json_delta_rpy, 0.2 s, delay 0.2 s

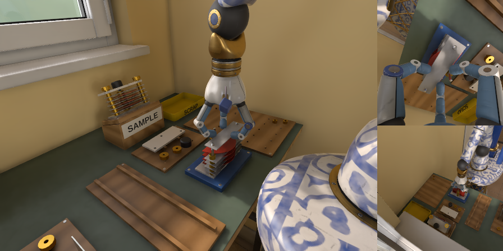R 363 -39 91, 0 0 -100, 100 0 0, 39, tips 0 -28 133, 23 14 132, -23 14 132. Base. Camera 149 348 365, 56 -67 -49, -78 -62 -5

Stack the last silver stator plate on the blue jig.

{"arm": {"position": {"x": 0.3, "y": -1.0, "z": -11.6}, "grip": 0.25}}
